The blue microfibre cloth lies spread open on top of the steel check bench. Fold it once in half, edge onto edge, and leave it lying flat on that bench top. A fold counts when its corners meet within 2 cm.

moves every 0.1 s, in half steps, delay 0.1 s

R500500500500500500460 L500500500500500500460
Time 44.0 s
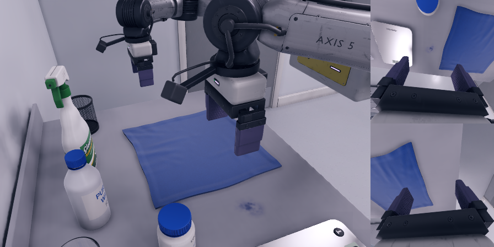C534 R469591446500600500466500594094e500556520 L520571347500600500466500594094e597537323

R497502494500512500460 L492502503500488500460
R493504483500530500460 L476506508500468500460
R489506474500550500500 L461512513500448500500
R488508468500560500460 L451518518500438500460
R487510467500568500460 L449522521500430500463e455496526
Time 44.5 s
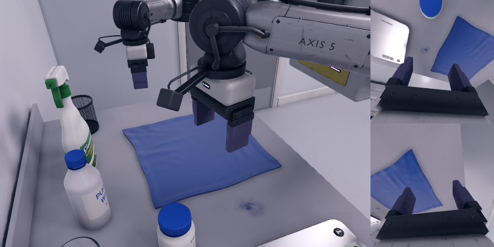C534 R467592441500600500497500600074e500556515 L513574350500600500438500578070e590537326

R487512464500570500468 L447528520500426500500e455496529
R485514465499572501500 L447530520499426501500e455500529
R485516465499572501500 L449536518499426501500e455506529
R486518468500572500500 L450538520500424500500e458508529
R488520468500572500500 L454542518500424500500e459512528
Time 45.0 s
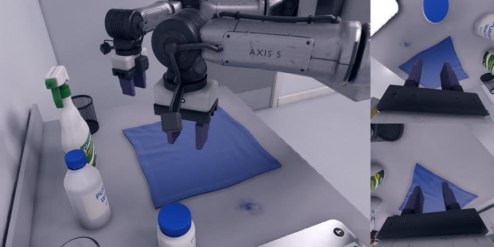C534 R463596432501600500558500582042e501557504 L499582355501600500403501523042e578537334

R489522471501572501500 L457544518500426503500e460514526
R490524475500572500500 L461550516499426501500e464520524
R492526476500572500500 L464554513500424500500e467520524
R492524479499572501500 L468556512501424501500e470520521
R493524481500568503500 L474556508500430500500
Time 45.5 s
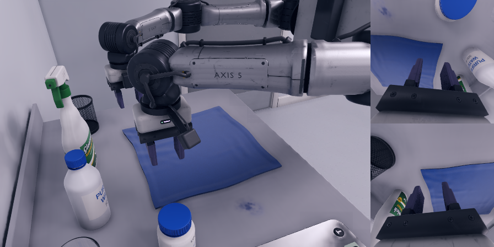C534 R461602426500600500595500530042e502560496 L489595359500600500410500456042e569542341

R495526488500562500500 L481554507500434500500
R497524492500554500500 L488550505499442501500
R497522494500548500500 L492544503499450501500
R498514496499534501500 L496530502500466500500
L497514500
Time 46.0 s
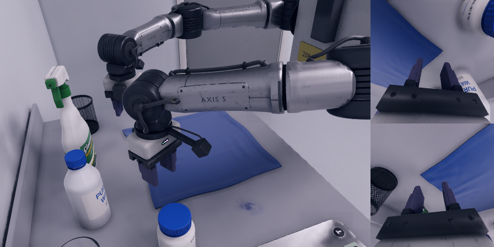C534 R460607423500600500599500484042e503563493 L486607360500600500440500420042e565548343

hold
R500500500
hold
R500516503 L501516501
R499540504 L503540503
R500556506 L504556504500498500500e499520499
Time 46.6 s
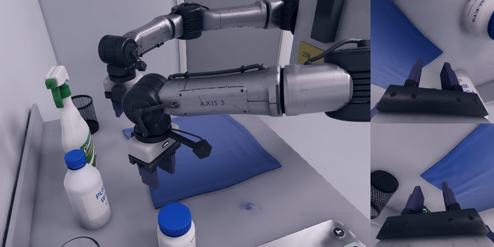C534 R460609424500600500599500483042e502565494 L486610360500600500441500419042e564550343

R502554504 L503552503e496516502
R501542501 L500542500
R500534500 L500534500
R500528500 L500526500
R500522500 L500522500
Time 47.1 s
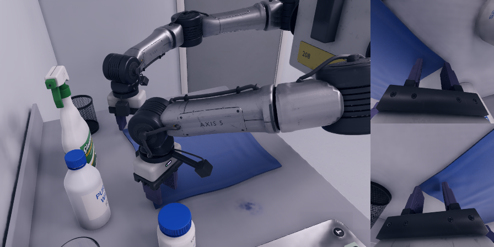C534 R460621424500600500599500483042e502571494 L486621361500600500442500419042e563554343

R500514500 L500514500
hold
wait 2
L500504500
L500506500
hold
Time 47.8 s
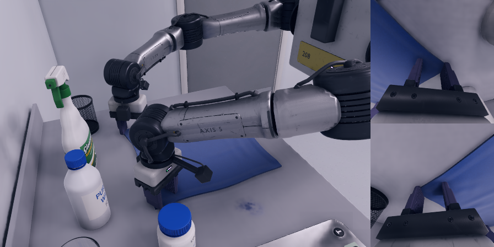C534 R460623424500600499599500483042e503571494 L486623360500600500442500419042e563555343

L501508501
hold
R499504501501500499490 L501506501500500500488
R500504500501500499490 L500508503
R503504497500500500490 L500508506500500500490
R505504494501500501490 L499508507
R505504494501500501490 L499508510
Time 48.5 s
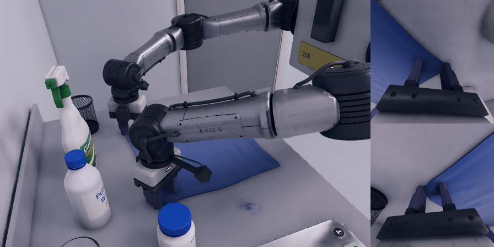C534 R460623424500600500599500483032e503571493 L486623361500600500442500419033e563555343

R505502491500500500490 L499508510500500500490
R507504490500500500490 L501508511500500500490
R505504494500500500490 L499508510500500500490
R503504497500500500490 L500508506499502499490
R501504501500500500494 L501508501499500499490
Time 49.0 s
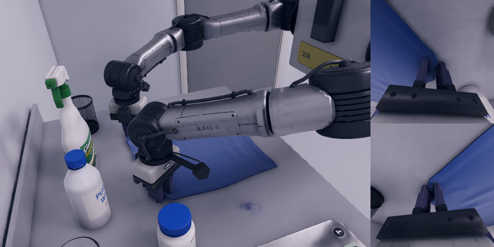C534 R461623422500600500599500483010e503571491 L485623363500600500442500419020e562555345

R501504501500500500495 L503508503500500500490
L504508501500500500494
L504508501500500500495
hold
hold
R503486503500500500490 L503488500
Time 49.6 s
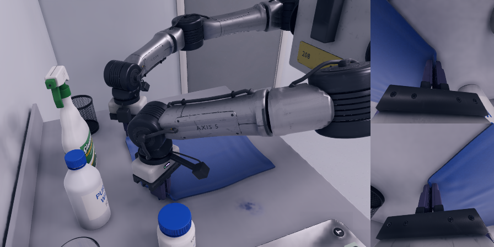C534 R461623422500600500599500483005e503571491 L485623363500600500442500419005e562555345

R506456503500498500500 L506458503500498500490
R514428505500480500500 L513428506500512500500
R526414507500456500500 L525410511500538500500
R537422512500438500500 L538420518499562499500e532450480
R546440517501428499500 L548438522499572499500e530460479
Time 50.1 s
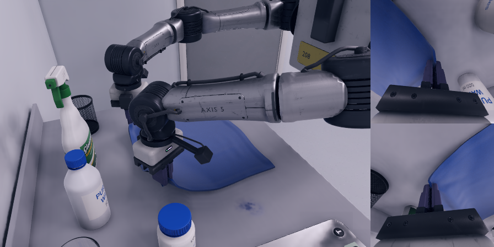C534 R464609423499600500600501503004e502563497 L489609365499600500429499430004e567546341

R552458520501422499500 L552456526500576500500e534472474
R556468521499422501500 L556466524501578501500e539482468
R561480525495424506500 L562480524500578506500e546488464
R565488529491424510500 L568488526499576513500
R571498535485428516500 L577500532498570523500
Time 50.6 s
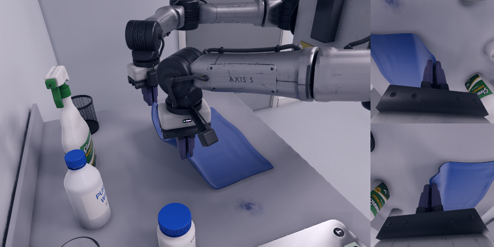C534 R479599428497600496576505565003e500560511 L503599371496600500401496490004e578541332

R580508537481436524500 L587510532496564531500
R587522538477456525500 L590522535498546536500
R588532537472478526500 L591532536501522538500e580520453
R585544537470492521500 L588546537505506537500
R582552534471498520500 L585554537506500535500
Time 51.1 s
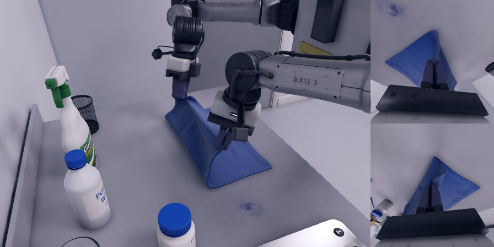C534 R500603437480594473542533585003e502566533 L525603380467594504410467528004e598546320

R561544525478500512500 L562544527505500524500
R530522511 L530522514503500511500
hold
hold
hold
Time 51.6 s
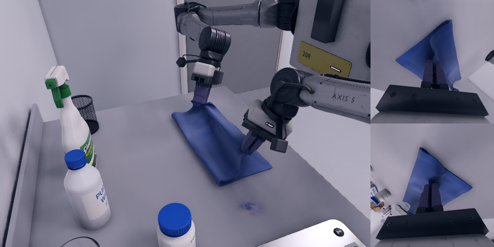C534 R510610441474589462539545580003e503571538 L535610385455589507415455527004e603551317

hold
hold
hold
hold
R513518506499502501500 L513518504500502503500
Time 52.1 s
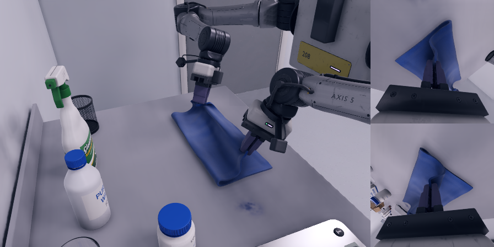C534 R510610441474589462539545580003e503571538 L535611385455589507415455527004e603551317

R525534511 L522536509500504503500
R527544511499502501500 L523544510e500522497
R517538508499500501540 L516538506500500503540e499520499
R507520504500500500540 L507520501500500503540
R503502506500500500540 L506504500500500500540
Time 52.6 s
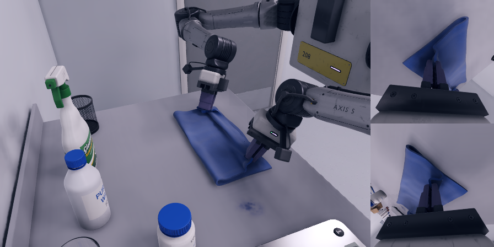C534 R515618443473588462540547579003e504577539 L540619386454588508416453528004e603557316

R505494507500500500539 L507494498500500500536
R505494507 L507492498
R504496504
hold
hold
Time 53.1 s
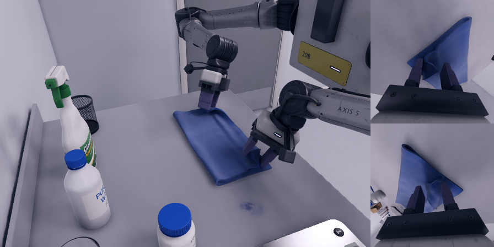C534 R516617445473588462540546579045e504576540 L541618386453588508416453528045e605556316

L500500500
hold
hold
hold
R507478517507490498500 L517478493495510493500
R515454535515478495514 L533454487492522485514
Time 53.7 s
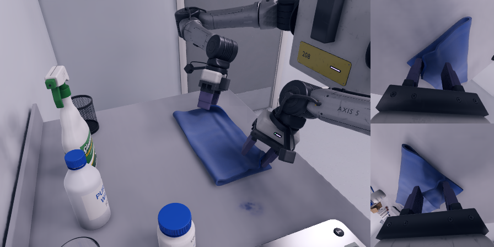C534 R516616446474589463538545581045e504575541 L542617386455589508416455531045e606555315

R517440547525464493500 L544440478488538478500
R514440553535452491540 L545440471483548468540
R511440553539446490540 L542440468481554464540
R508440551540444488540 L538442470480556463540e513452506
R509442543540444488540 L533442476480556463532
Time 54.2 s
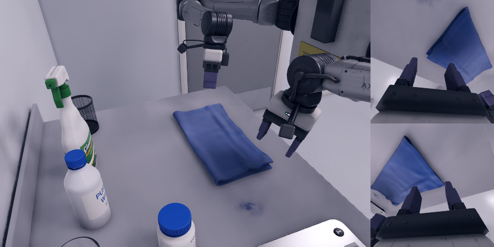C534 R520601459493598483503517598063e505560546 L553601379483598507428483568071e615544315

R510444533538448488500 L527444482480552466500
R505464518525466493500 L517464491488534478500
L508486497495514490500
hold
R501500501
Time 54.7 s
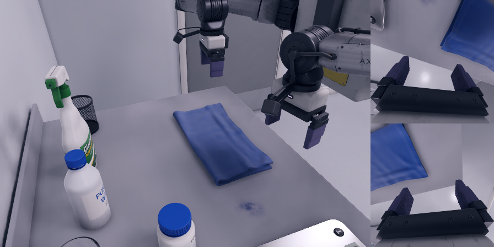C534 R521593463500600500479500598094e505554543 L557594376500600500446500584094e613538317

hold
hold
hold
R480522471494494497495e495510482
R462542444487490496500e489526474
R456556436484486497500
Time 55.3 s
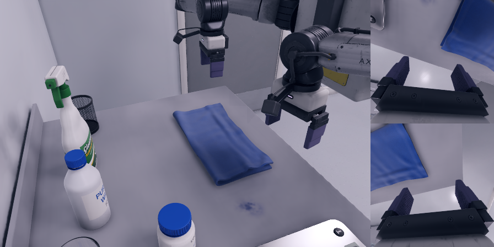C534 R518596460501600498476503597094e504556540 L557594376500600500446500584094e612538317

R460558443483486495500
R468564452483486495495
R474564463483486495500
R483564474487488496495
R489560485490492499500
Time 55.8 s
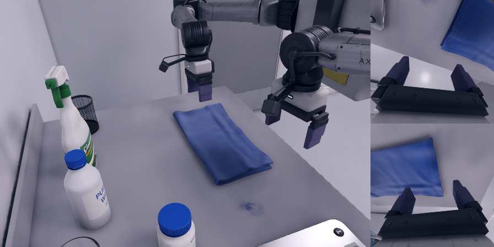C534 R510611447507598484465517592080e502569536 L557594376500600500446500584094e612538317

R495550493494496500495
R499536499
R500518500499500499495
hold
R500500500500500500495
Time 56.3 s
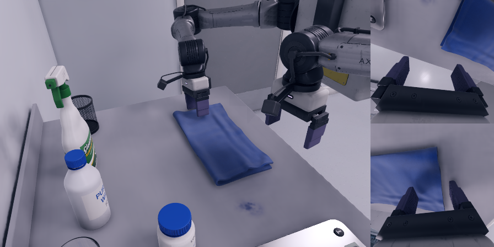C534 R509621446508598481463521590069e503573536 L557594376500600500446500584094e612538317

R500500500
R500500500500500500495
hold
R500500500500500500495
hold
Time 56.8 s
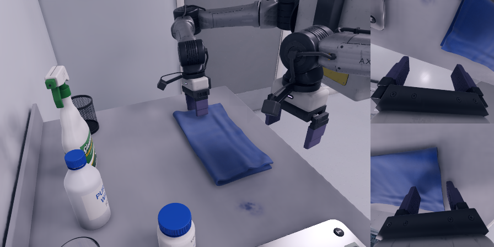C534 R509621446508598481463521590055e503573536 L557594376500600500446500584094e612538317

hold
R500500500500500500495
hold
R500500500500500500495
hold
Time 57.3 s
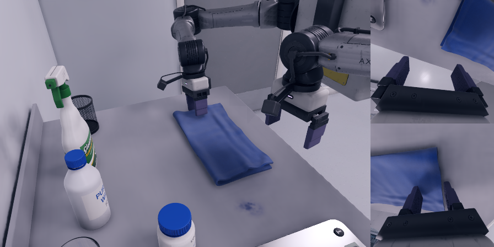C534 R509621446508598481463521590045e503573536 L557594376500600500446500584094e612538317

R500500500500500500496
hold
R500500500500500500495
hold
R500500500500500500495
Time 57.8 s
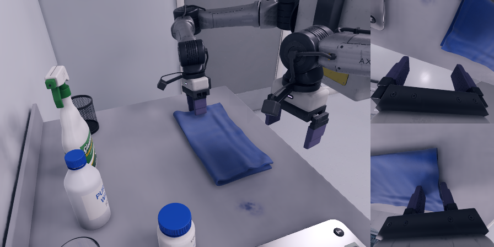C534 R509621446508598481463521590035e503573536 L557594376500600500446500584094e612538317

hold
R500500500500500500495
R500502500
R500502500500500500495
R500504500
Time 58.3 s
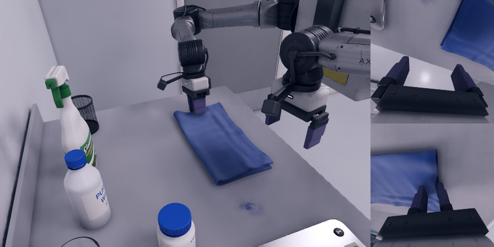C534 R509621446508598481463521590021e503574536 L557594376500600500446500584094e612538317

R500502500500500500495
hold
R500500500500500500495
hold
R500500500500500500497
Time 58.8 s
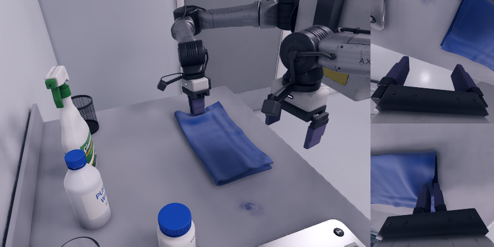C534 R509622446508598481463521590010e503574536 L557594376500600500446500584094e612538317

hold
R500500500500500500497
hold
hold
R500500500
R501490499
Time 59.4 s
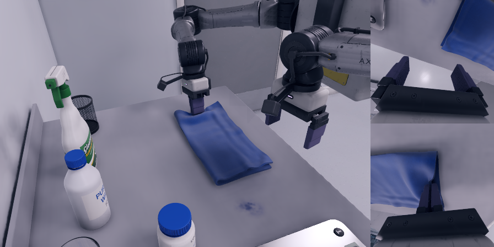C534 R509621446508598481463521590002e503574536 L557594376500600500446500584094e612538317

R501478496500500500505
R500474497
R499478499
R500488500
hold
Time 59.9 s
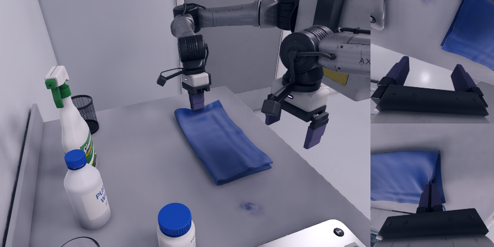C534 R509617445508598481463521590003e502571536 L557594376500600500446500584094e612538317

hold
hold
hold
R486496495
R470492489
R462496485
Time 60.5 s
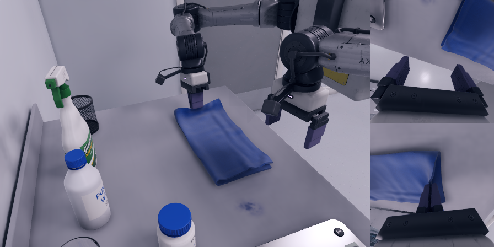C534 R506616444508598481463521590003e502571535 L557594376500600500446500584094e612538317

R465506488
R481520494e498500493
R497528500e500504503
R504520504e502510504
Re502506504
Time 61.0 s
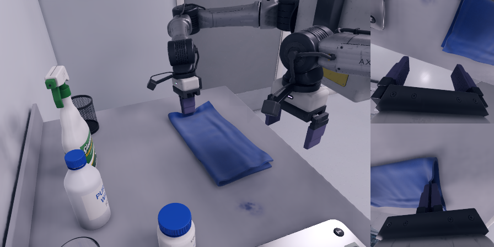C534 R502620443508598481463521590003e502572533 L557593376500600500446500584094e612538317

hold
hold
R506502497
R512502495500500500540
R510500495500500500540
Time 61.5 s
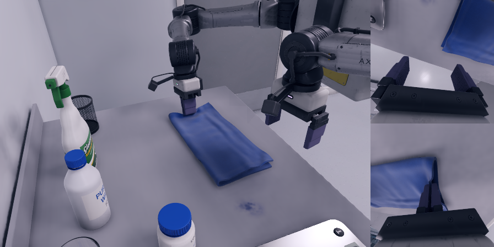C534 R503620443508598481463521590003e502572533 L557594376500600500446500584094e612538317

R504496498500500500540
R500494503500500500540
R499492504500500500540
R499496504500500500539
R500498500
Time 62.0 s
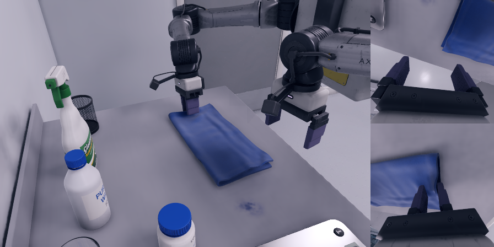C534 R504619443508598481463521590034e502572533 L557594376500600500446500584094e612538317

hold
hold
hold
hold
hold
R509480514501502501500
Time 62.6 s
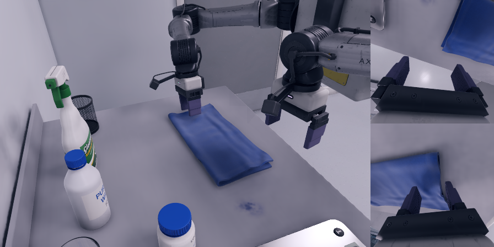C534 R504619443508598481463521590055e502572533 L557594376500600500446500584094e612538317

R521460530504504501507
R532444548509508502500
R540440557513512504530
R546436560517514505500
R546436560517514505539
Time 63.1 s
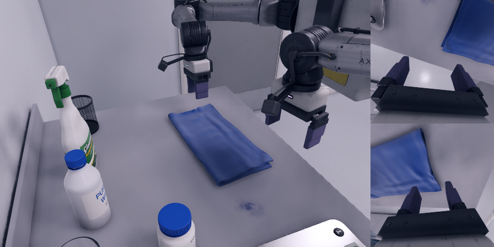C534 R512606454504599489469512595064e504563541 L557594376500600500446500584094e612538317

R541432553517514505500
R533436544517514505500e508446510
R518458525513510504500
R505484510
hold
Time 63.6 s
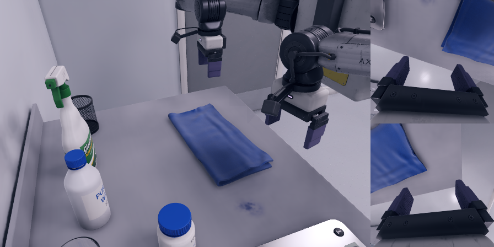C534 R519593463499600500478500598094e505553544 L557594376500600500446500584094e612538317

R500500500
hold
hold
hold
hold
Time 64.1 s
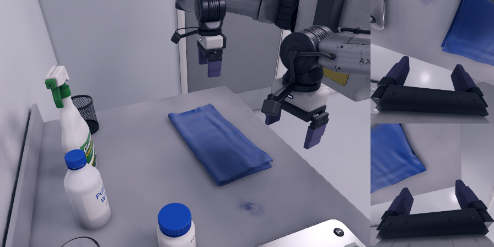C534 R519593463500600500478500598094e505553544 L557594376500600500446500584094e612538317

hold
hold
hold
hold
hold
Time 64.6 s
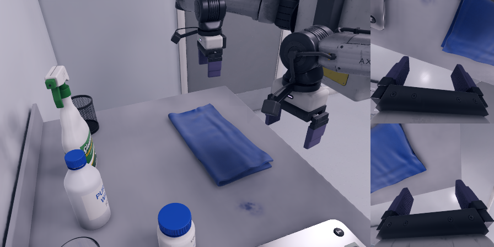C534 R519593463500600500478500598094e505553544 L557594376500600500446500584094e612538317

done
